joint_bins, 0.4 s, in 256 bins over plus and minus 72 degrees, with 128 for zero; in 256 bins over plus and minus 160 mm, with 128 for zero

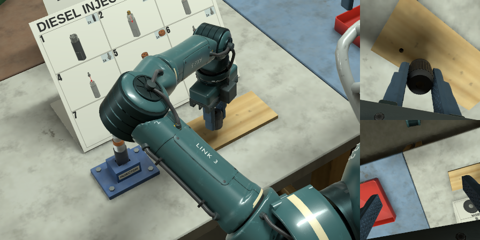R joints 144 31 -91 88 -42 115 -112, 327 -131 367, 0 0 -100, 0 100 0, 110. L joints 123 25 -125 96 -60 70 83, 468 117 61, 0 0 -100, 45 -89 0, 30. Torso joints 257. Base. Camera -317 545 978, 64 -28 -71, -47 -88 -7

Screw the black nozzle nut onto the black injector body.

128 128 128 128 128 128 128 255 139 130 131 123 137 140 140 58 128 128 128 128
